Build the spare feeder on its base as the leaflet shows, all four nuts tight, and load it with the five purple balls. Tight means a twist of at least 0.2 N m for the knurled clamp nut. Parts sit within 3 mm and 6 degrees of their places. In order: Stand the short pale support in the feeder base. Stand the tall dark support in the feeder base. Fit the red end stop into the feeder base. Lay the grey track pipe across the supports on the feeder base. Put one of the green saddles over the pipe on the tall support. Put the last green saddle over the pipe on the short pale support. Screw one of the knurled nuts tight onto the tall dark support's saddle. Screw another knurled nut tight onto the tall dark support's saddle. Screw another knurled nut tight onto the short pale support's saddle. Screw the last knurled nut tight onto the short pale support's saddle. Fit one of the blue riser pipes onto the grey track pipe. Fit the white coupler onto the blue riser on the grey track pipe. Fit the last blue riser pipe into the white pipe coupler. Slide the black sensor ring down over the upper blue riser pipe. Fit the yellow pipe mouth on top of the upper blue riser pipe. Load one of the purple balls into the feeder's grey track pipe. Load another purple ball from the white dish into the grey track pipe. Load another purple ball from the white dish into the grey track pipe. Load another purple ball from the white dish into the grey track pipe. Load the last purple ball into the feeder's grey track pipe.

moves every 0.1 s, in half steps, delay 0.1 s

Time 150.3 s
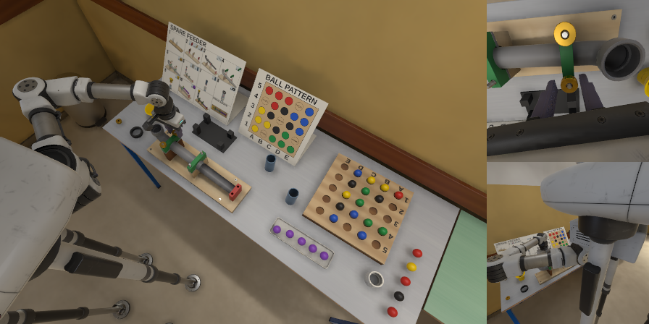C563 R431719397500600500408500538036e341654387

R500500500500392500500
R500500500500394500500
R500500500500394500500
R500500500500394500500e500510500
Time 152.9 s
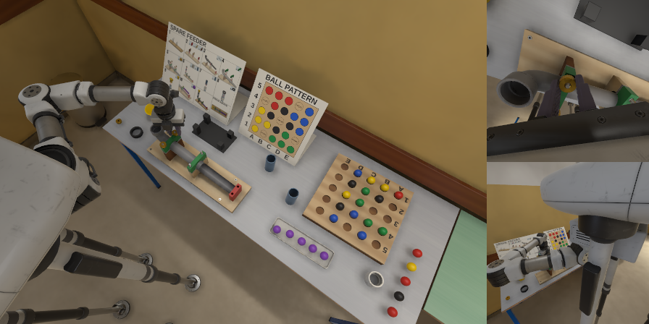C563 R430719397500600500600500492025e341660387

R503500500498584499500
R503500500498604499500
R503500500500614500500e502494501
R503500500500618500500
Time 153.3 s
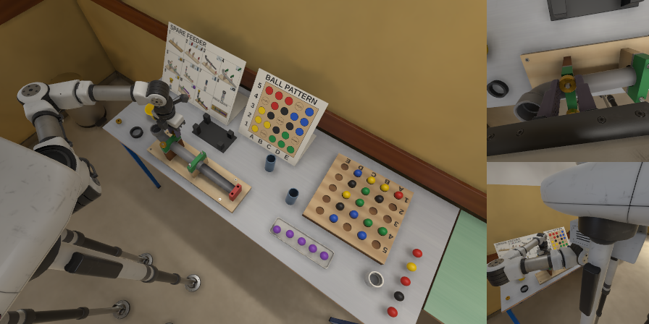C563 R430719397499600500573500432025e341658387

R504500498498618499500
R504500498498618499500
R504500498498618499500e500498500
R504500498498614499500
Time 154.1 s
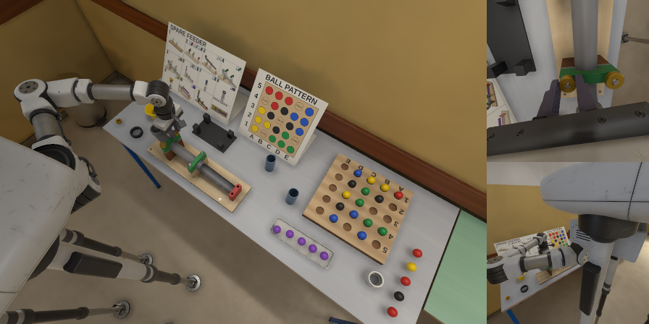C563 R430719397500600500442500418025e341655387

R503500497498564499500
R504500495500564500500
R504500495500564500500
R504500495498566499500e500500500
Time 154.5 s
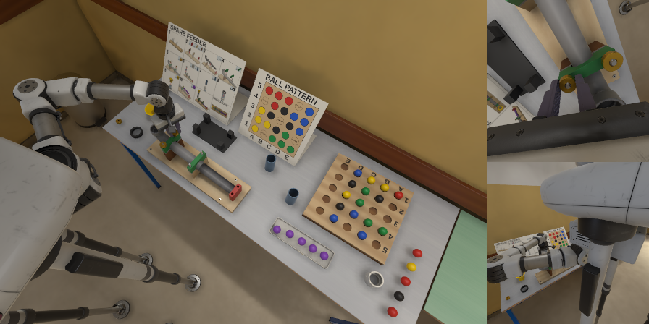C563 R430719397500600501413500451025e341654387

R503500497497566500500
R503500497497564500500
R503500497500550500500
R500500500500478500500
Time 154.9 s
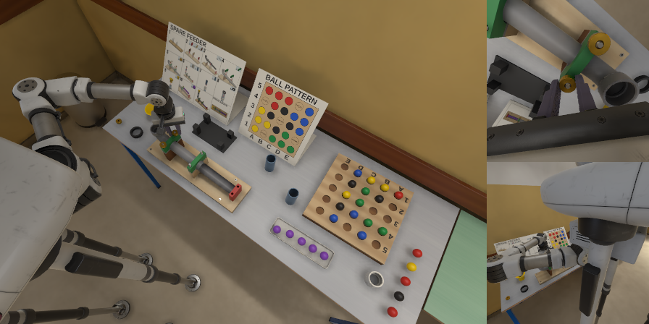C563 R430719397500600500401500486025e341654387

hold
hold
hold
hold
R500500500500518500500
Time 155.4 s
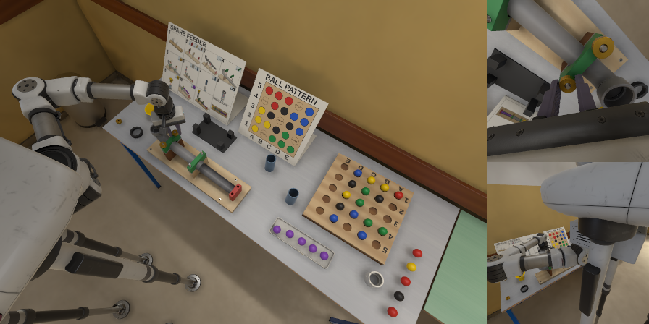C563 R430719397500600500404500473025e341654387

R500500500500534500500
R500500500500538500500
R500500500500532500500
R500500500500522500500
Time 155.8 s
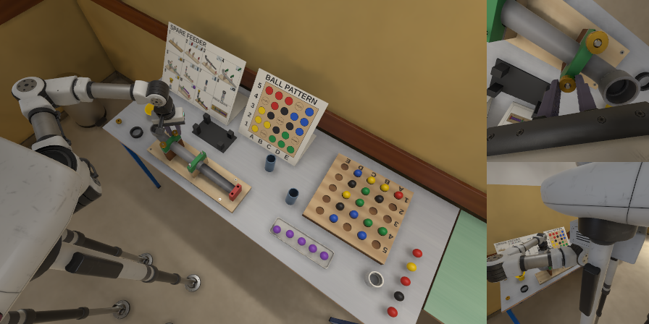C563 R430719397500600500400500492025e341653387

hold
hold
R500500500500510500500
R500500500500518500500e500508500
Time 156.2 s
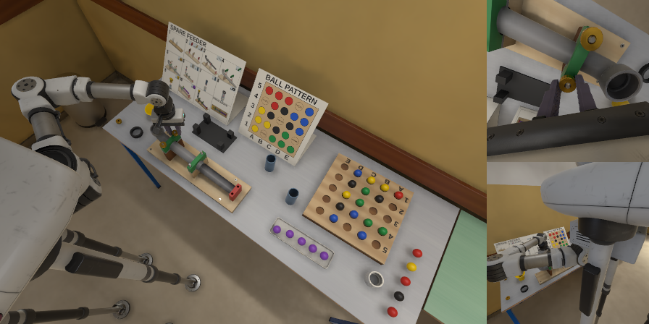C563 R430719397500600500400500499025e341653387

R500500500500514500500
hold
hold
R500500500500502500517
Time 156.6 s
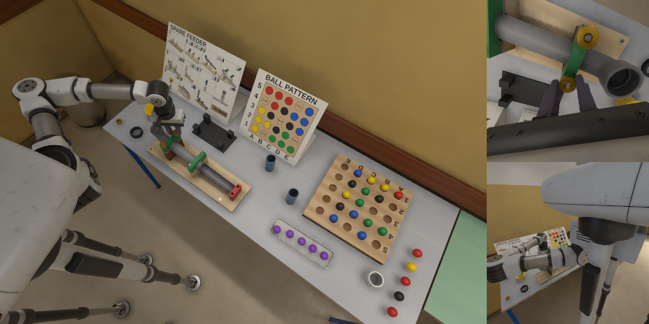C563 R430719397500600500400500506025e341654387

hold
hold
hold
hold
hold
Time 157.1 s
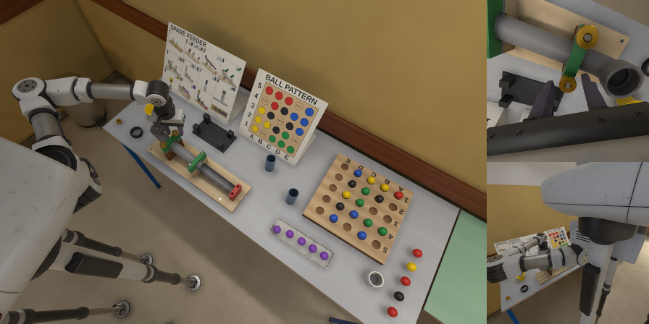C563 R430719397500600500400500507042e341654387

R500496500
R500482500
R496462502500498500500
R481444507500490500503
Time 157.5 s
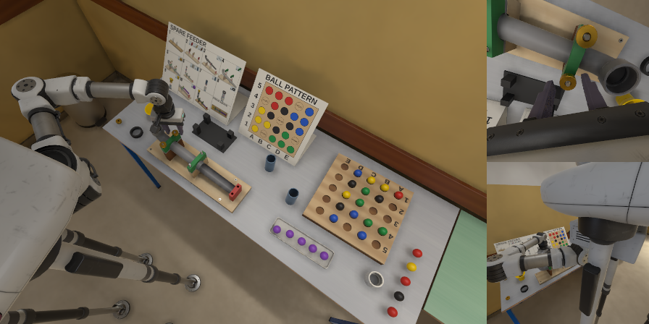C563 R430717397500600500400500507042e341653387

R462436517500478500500
R435456531500462500500
R410484542500450500500
R396510549500442500503
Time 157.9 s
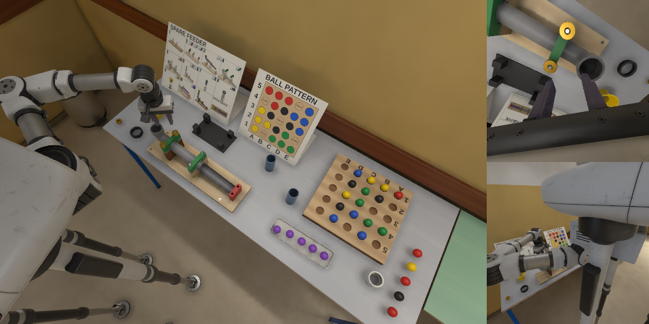C563 R420706402500600501401500487045e334647382

R392522550500440500500
R395532550499440502500
R396538549499442502500
R398546547500442500500e462526449
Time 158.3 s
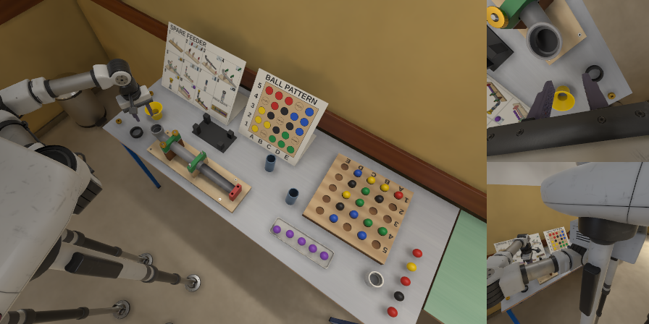C563 R398711412500600500416500446045e320648368

R400550547502444501500
R400554547502444501500
R403556547500444500500
R404560545500446500500
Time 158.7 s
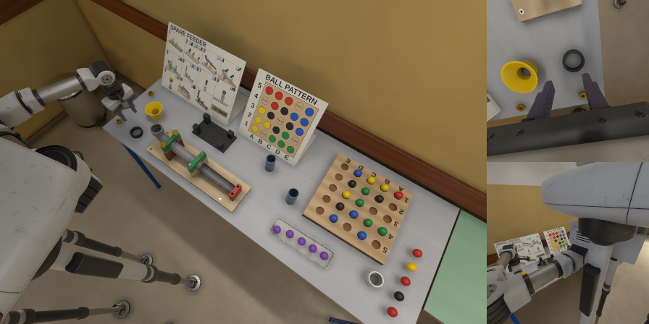C563 R374723423500600500449500414045e312655357

R407560545502448501500e488536477
R417556540502454501500
R432548531500462500500
R452536523502472501500
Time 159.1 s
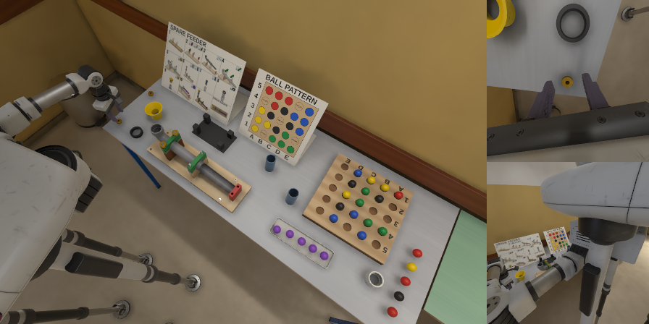C563 R356735431500600500481500402045e311662354

R469522515502482501500
R485510508502492501500
hold
R500500500500500500500
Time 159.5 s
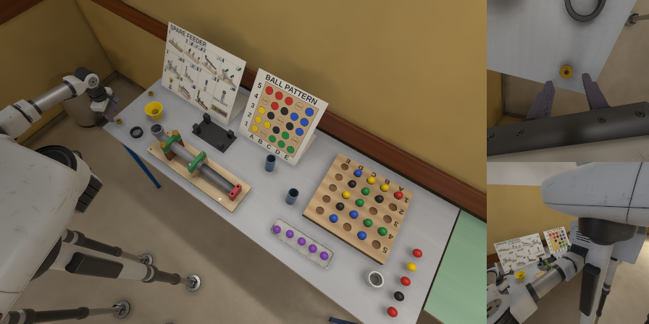C563 R352738433500600500489500401045e311663354

hold
R500502500
R502512501
R503524503
R503540503
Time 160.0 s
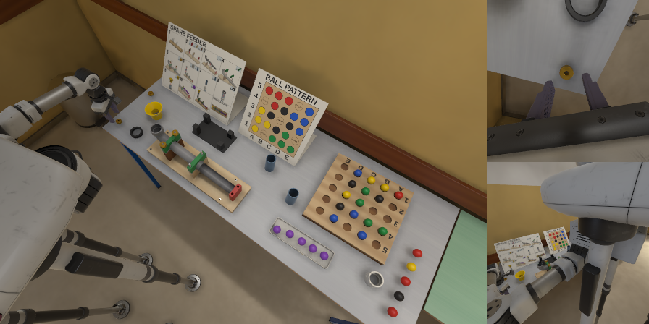C563 R352741433500600500489500401045e312665354

R504548501
R504540501
R502526501
R500514500
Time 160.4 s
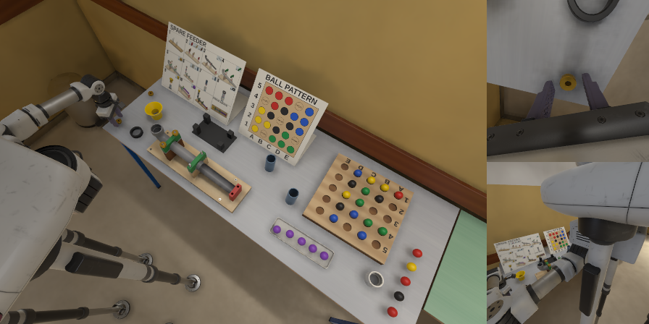C563 R353749434500600500489500401045e313669355

hold
R500500500
R500498500500500500460
R500500500500500500460
R500500500500500500460
hold
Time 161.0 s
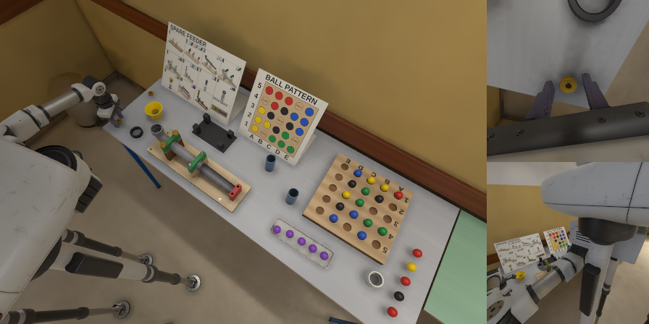C563 R353749434500600500489500401045e313669355

hold
R500500500500500500468
hold
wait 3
R500480500
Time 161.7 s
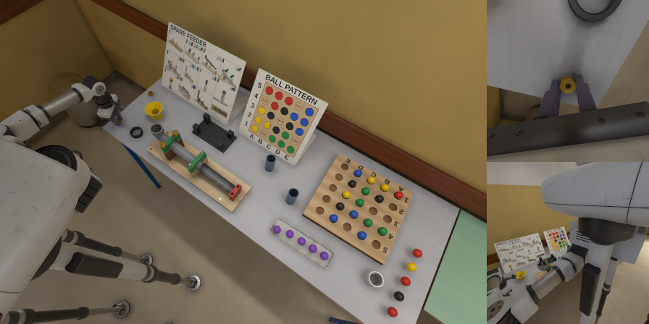C563 R353749434500600500489500401025e313669355

R501456498500498500500
R508422494500494500500e491466492
R517400486500488500500e491458492
R539392470500476500500
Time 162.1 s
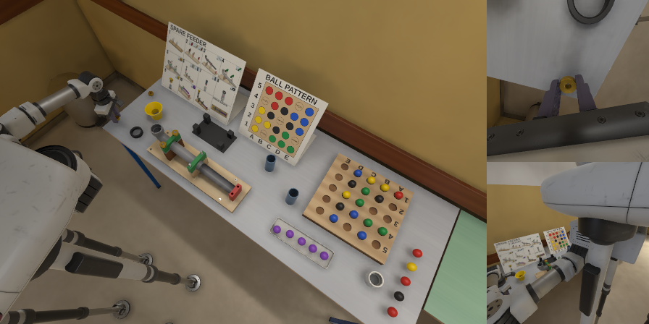C563 R354738433500600500492500400025e311662354

R557402454500462500500
R575422443500452500500
R587440434498446499500
R592452431498442499500
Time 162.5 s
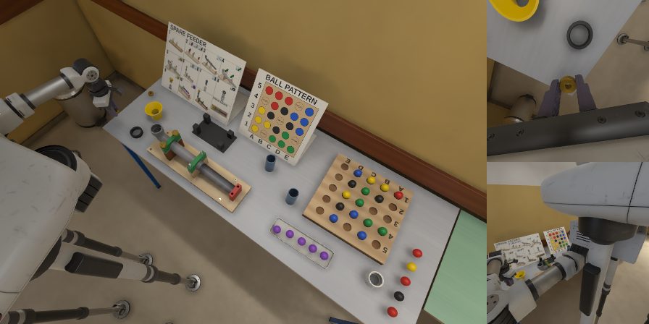C563 R367719423500600501520501402025e310654353

R595456428498440499500
R596460427498440499500
R596464427500440500500
R595468428500440500500
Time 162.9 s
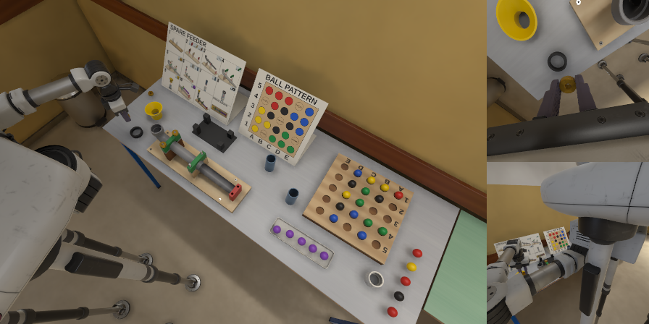C563 R384711410500600500555500416025e312650356

R596472427498438499500
R596476427500438497500
R599478426500438497500
R599482426498438499500
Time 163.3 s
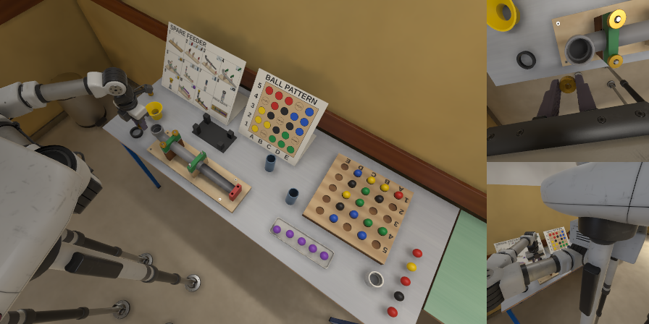C563 R407704393500600501588500453025e322642369

R599484426498438499500
R597488425500438500500
R597492425500438500500
R597498425498436499500
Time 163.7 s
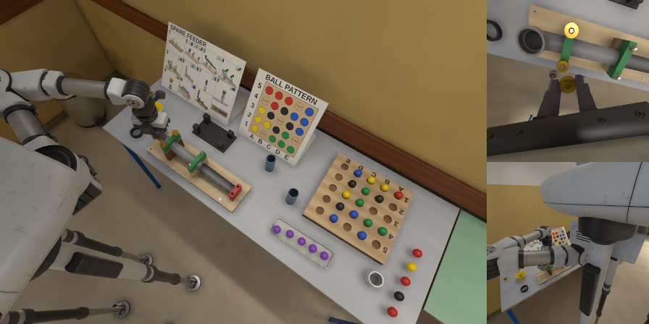C563 R428701377499600500600501495025e341634385

R595508428498438499500e622478561
R576530441498450499500e612498547
R557548457500464497500
R532550477501480498500
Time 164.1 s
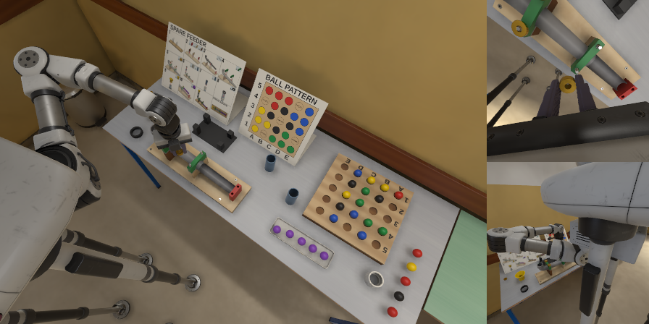C563 R445705363499600500594501534025e364632395

R513538490500492500500
R503520497
R500506500
hold
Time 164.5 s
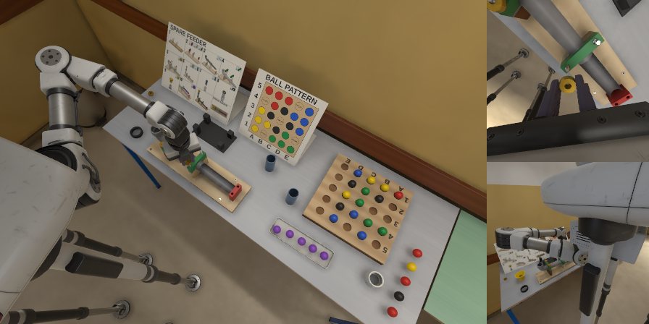C563 R448712361500600500592500540025e368634397

hold
R499502502
R500506503
R499510504
R499512504
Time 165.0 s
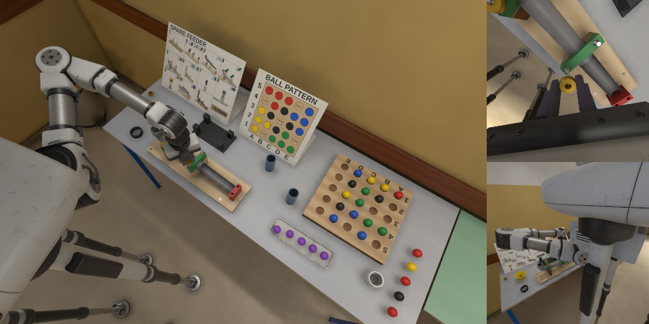C563 R448713362500600500592500540025e368635397

R499512502
R499510502
R500510503
R500510503
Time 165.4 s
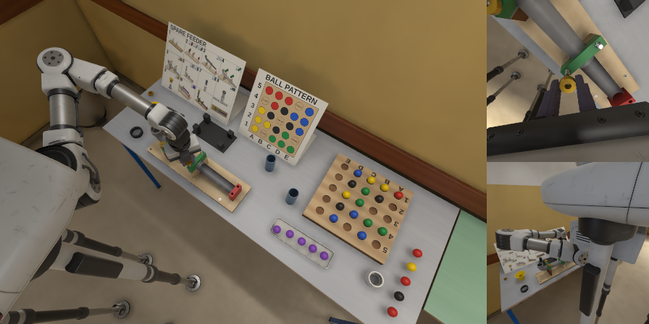C563 R448715362500600500592500540025e368636397

R500512503
R499512502
R499512502
R499510502
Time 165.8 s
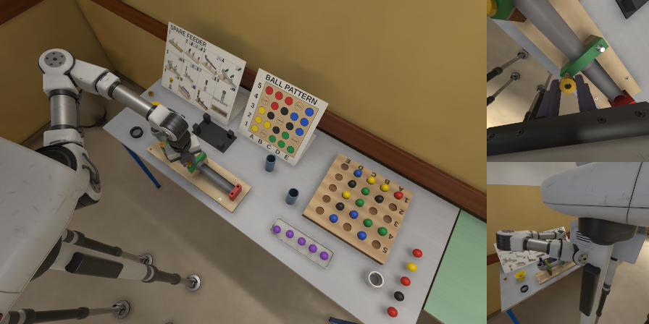C563 R448718363500600500592500540025e368637398

R500510500
R500512500
R500512500
R500514500
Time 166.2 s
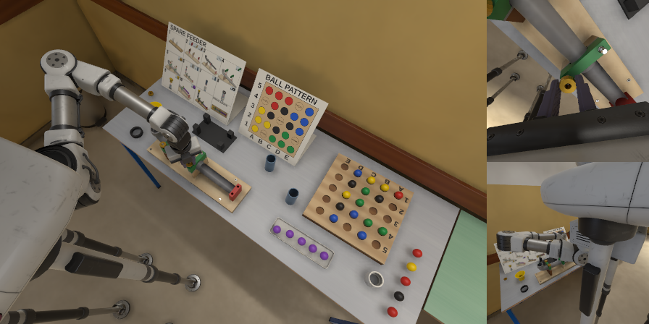C563 R448721363500600500592500540025e368639398

R500512500
R501510498
R501510498
R501512498
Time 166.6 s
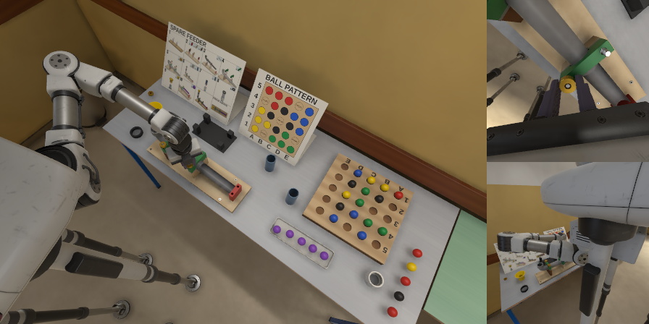C563 R448723363500600500592500540025e369640398

R500500500
hold
hold
hold
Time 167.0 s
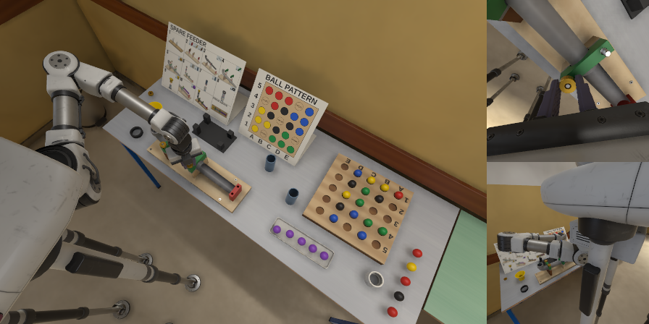C563 R448723363500600500592500540025e368640398

hold
hold
R501500498500524500500
R501500498500552500500
R501500498498582499500
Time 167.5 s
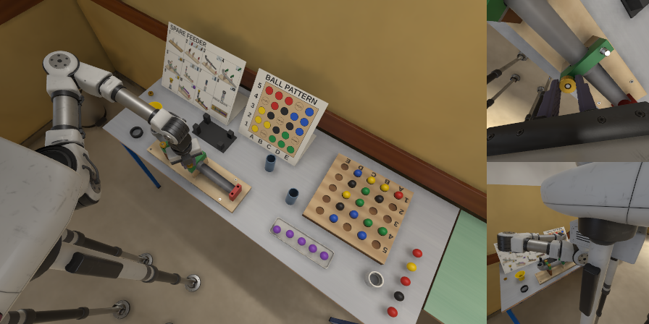C563 R448723363500600500596500529025e369639398

R501500498498604499500
R501500498500614500500
R501502498500614500500
R501502498500614500500
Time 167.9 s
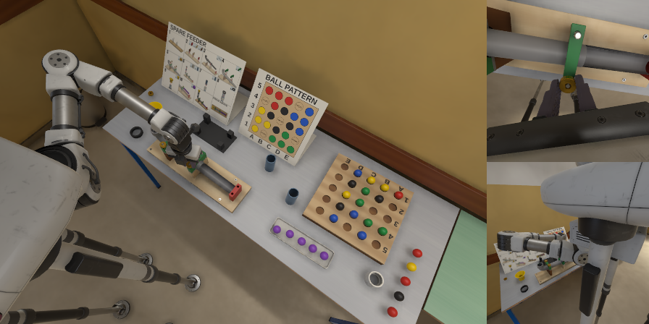C563 R448723363500600500590500457025e369638398

R501502498500614500500
R501502498500616500500e496502502
R501502498500616500500
R501502498500614500500
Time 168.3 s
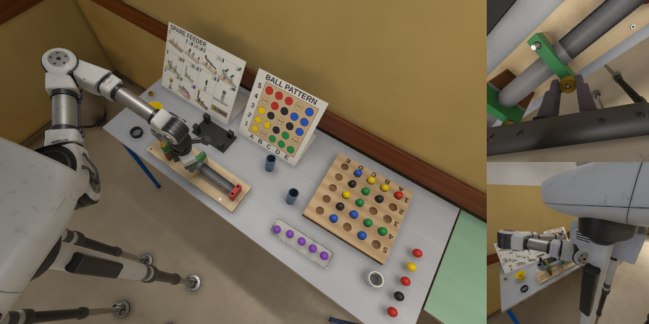C563 R448723363500600501529500404025e369637398

R501502498500614500500
R501502498499614502500
R501502498499616502500
R501502498500616500500e503502500
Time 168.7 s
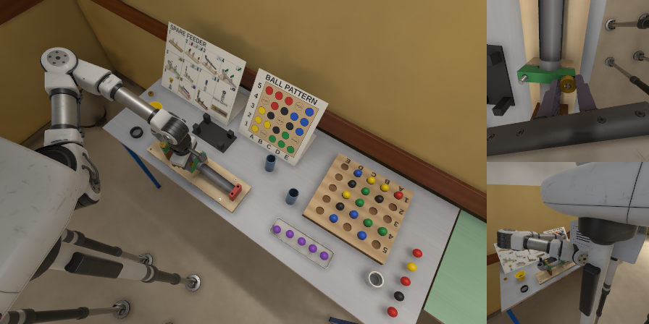C563 R448723363500600500459500409025e369636398

R501502498500614500500
R501502498500614500500
R501502498500614500500
R501502498500616500500
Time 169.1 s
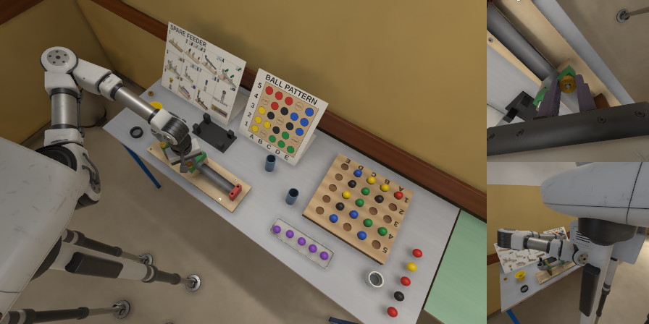C563 R448723363500600500402500479025e370635398

R501502498500616500500e503502500
R501502498500614500500
R501502498500614500500
R501502498500616500500
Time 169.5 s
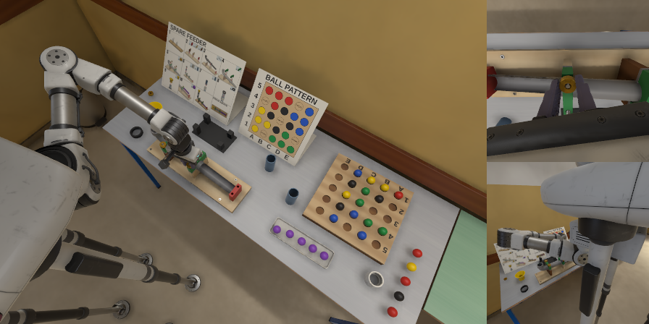C563 R448723363500600500419500558025e370635398

R501502498500616500500
R501502498500614500500e502502501
R501502498500608500500
R501500498500574500500
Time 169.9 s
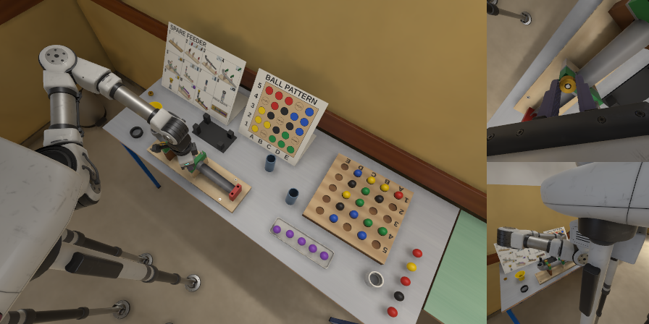C563 R448723363500600500488500599025e370634398

R501502498500534500512
R501502498500512500500
R501502498500506500500
hold
